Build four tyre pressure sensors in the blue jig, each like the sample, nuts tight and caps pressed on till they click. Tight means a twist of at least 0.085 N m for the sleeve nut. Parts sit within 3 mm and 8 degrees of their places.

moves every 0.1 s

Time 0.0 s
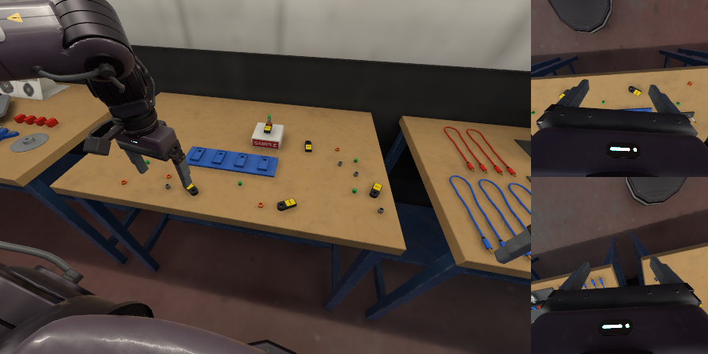C546 R613591281500600500406500535110e616511207 L444591333500600500406500535110e392515280 E520546

R500499499 L500499499
B502502501
B508507503
B516514505
B523521507
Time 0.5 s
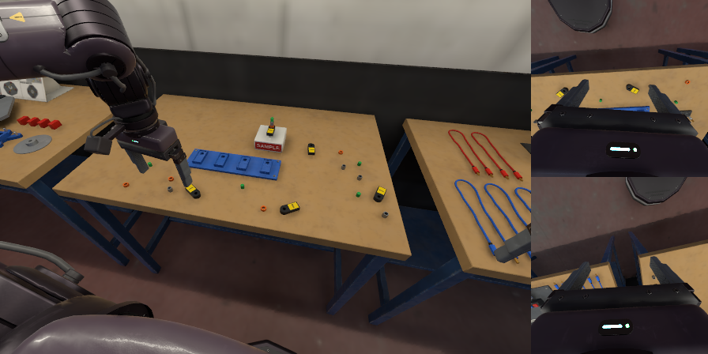C546 R613591282500600500406499535110e615511207 L444590334500600500406500535110e393514281 E520546

B530528510
B536533513
B541537514
B545541515
L499499498 B547544516
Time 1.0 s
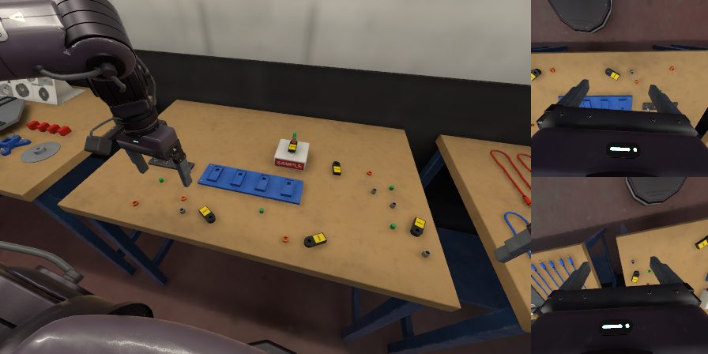C546 R613591282500600500406500535110e616511203 L444591334500600500406500535110e394514278 E520546

B548545517
B549545517
B548544516
R499500498 B546542515
B543539515
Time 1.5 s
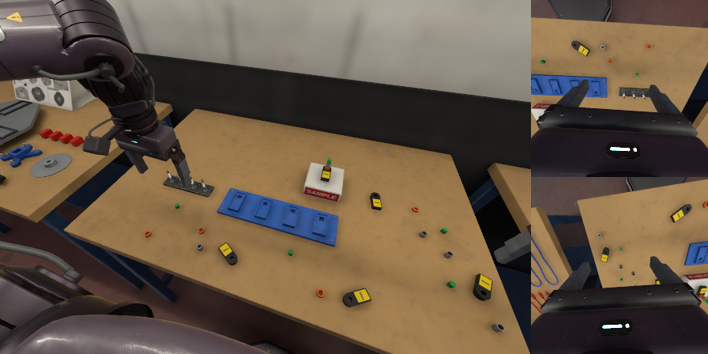C547 R613591281500600500406500535110e617511202 L444591333500600499406500535110e394514277 E520546

B538535513
B532529511
B526523509
B519517507
B512511504
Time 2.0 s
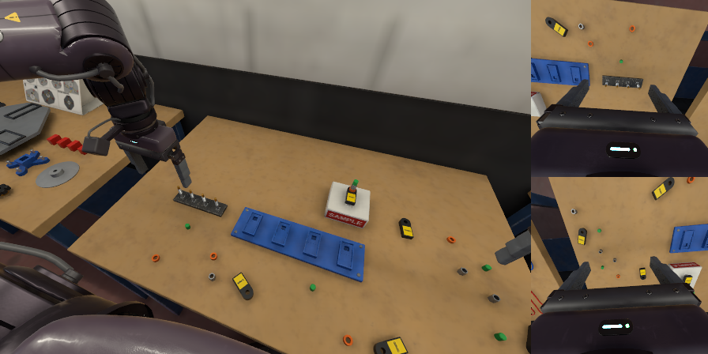C547 R613591280500600500406500535110e617511204 L444591332500600499406500535110e393515278 E520546

hold
hold
hold
hold
hold
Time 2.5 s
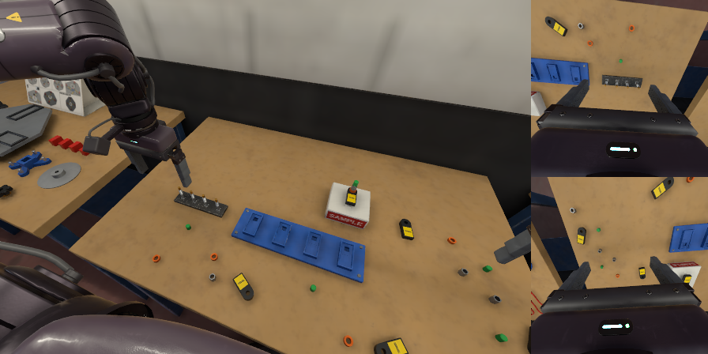C546 R613591281500600500406500535110e615511207 L444590333500600500406500535110e392515281 E520546

L499501501
hold
hold
hold
hold
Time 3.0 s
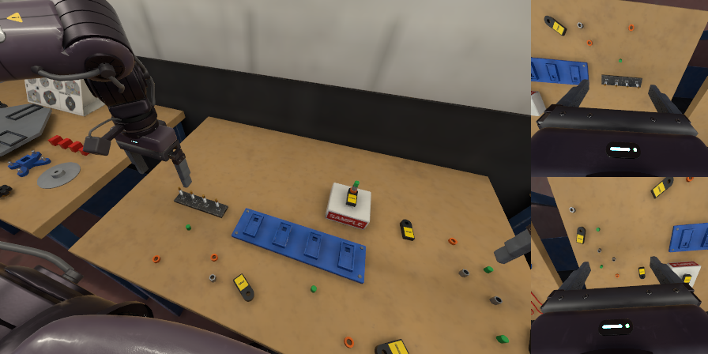C546 R613591281500600500406500535110e616511207 L444591333500600500406500535110e392515280 E520546

hold
hold
Re501497503 Le501497503
R500500499e502494503 L499500499e500494504
Re503493504 Le499493504
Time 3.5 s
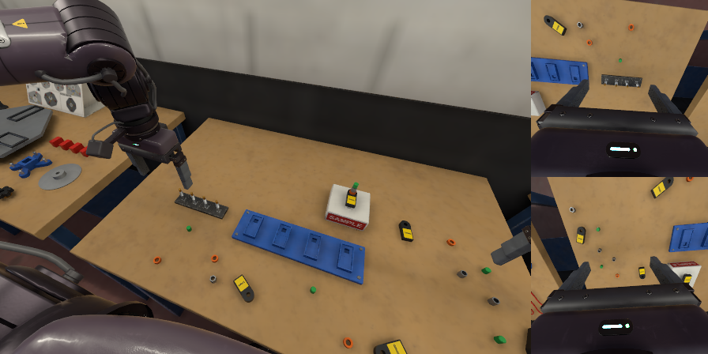C546 R613593281500600500406500535110e616512207 L444593333500600500406500535110e392516281 E520546

Re504492504 L500501498e499492505
R499500499e504490504 Le499490506
Re504488504 Le499489506
Re504488505 Le499488506
Re504487505 Le500487506
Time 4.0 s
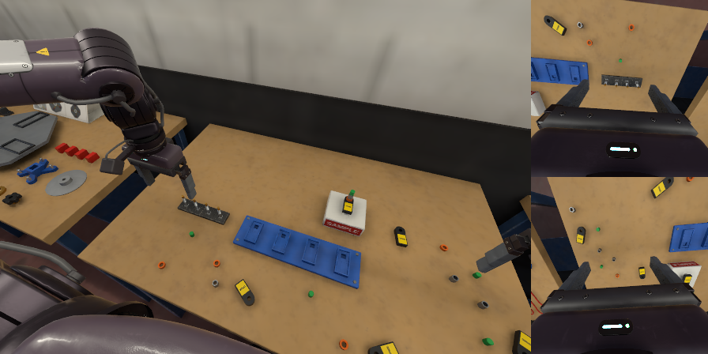C546 R613602281500600500406500535110e618516208 L444602333500600500406500535110e391520283 E520546

Re504487505 Le500487507
Re504486506 Le500486507
Re504486507 Le500486507
Re504486507 Le501485507
Re503486507 Le501485507
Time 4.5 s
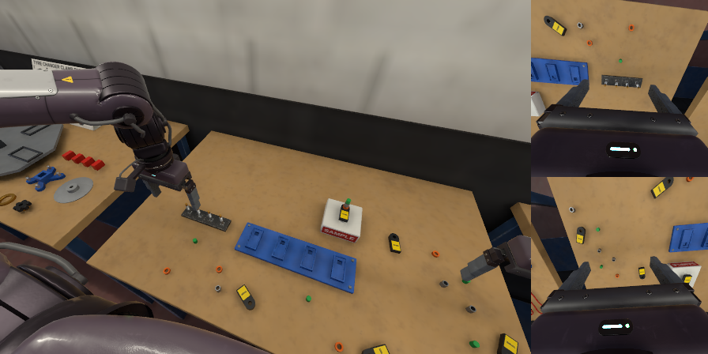C546 R613614281500600500406500535110e621519211 L444614333500600499406500535110e390524286 E520546

Re503486507 Le502485507
Re503486507 Le502486508
Re503487507 Le502486507
Re502489507 L499498499e502488506
R500499498e501491505 Le502491505
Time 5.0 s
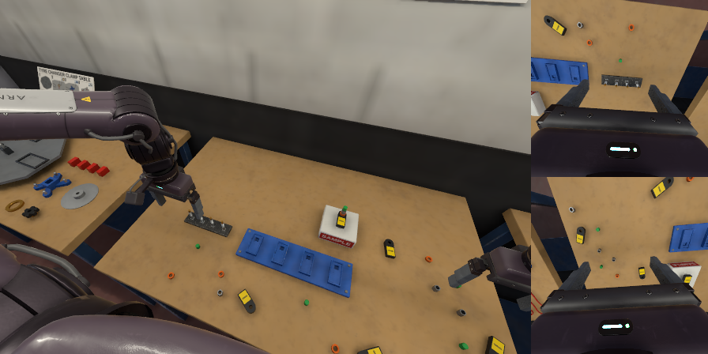C546 R613623281500600500406500535110e622522214 L444623333500600499406500535110e391526289 E520546

R500498498e501494504 Le502493504
Re500496504
hold
hold
E499501
E486509
